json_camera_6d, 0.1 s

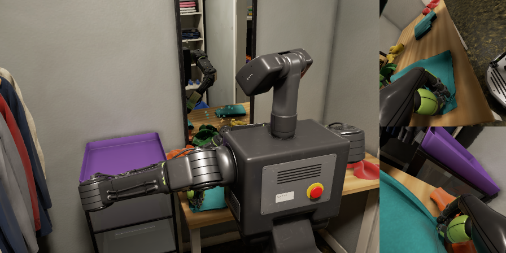R 55 202 1427, -10 91 41, -99 -12 4, 0, tips 16 42 123, 21 57 126, 4 56 125, -12 52 121, -28 54 109. L 26 318 1171, 6 92 40, -88 23 -41, 0, tips 12 -50 120, 23 -53 125, 3 -59 127, -13 -53 122, -28 -54 109. Base. Camera 1580, -6 -92 -40
{"right": {"position": [0.055, 0.202, 1.427], "rotation": [-0.084, 0.402, -0.912, -0.992, -0.121, 0.038], "gripper": 0.000, "thumb": [0.016, 0.042, 0.123], "index": [0.021, 0.057, 0.126], "middle": [0.004, 0.056, 0.125], "ring": [-0.012, 0.052, 0.121], "little": [-0.028, 0.054, 0.109]}, "left": {"position": [0.026, 0.318, 1.171], "rotation": [0.465, 0.325, -0.824, -0.883, 0.234, -0.406], "gripper": 0.000, "thumb": [0.012, -0.050, 0.120], "index": [0.023, -0.053, 0.125], "middle": [0.003, -0.059, 0.127], "ring": [-0.013, -0.053, 0.122], "little": [-0.028, -0.054, 0.109]}, "base": [0.000, 0.000, 0.000]}

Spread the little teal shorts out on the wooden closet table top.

{"right": {"position": [0.052, 0.201, 1.426], "rotation": [-0.084, 0.402, -0.912, -0.992, -0.121, 0.038], "gripper": 0.009, "thumb": [0.015, 0.033, 0.124], "index": [0.021, 0.060, 0.126], "middle": [0.004, 0.060, 0.125], "ring": [-0.012, 0.060, 0.121], "little": [-0.027, 0.061, 0.109]}, "left": {"position": [0.022, 0.319, 1.170], "rotation": [0.465, 0.326, -0.823, -0.883, 0.234, -0.406], "gripper": 0.016, "thumb": [0.016, -0.029, 0.125], "index": [0.021, -0.064, 0.125], "middle": [0.004, -0.063, 0.125], "ring": [-0.012, -0.061, 0.121], "little": [-0.028, -0.062, 0.109]}, "base": [0.000, 0.000, 0.000]}
